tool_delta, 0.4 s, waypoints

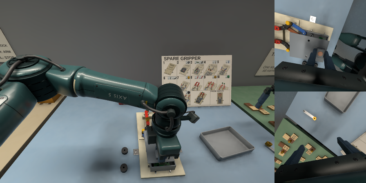R 574 312 339, 0 100 0, -85 0 53, 110. L 73 357 191, 1 100 -1, 7 -1 -100, 25. Base. Camera 443, 0 54 84, 100 0 0

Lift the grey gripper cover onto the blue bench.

R500500500 L341492498500500501475 B500500500
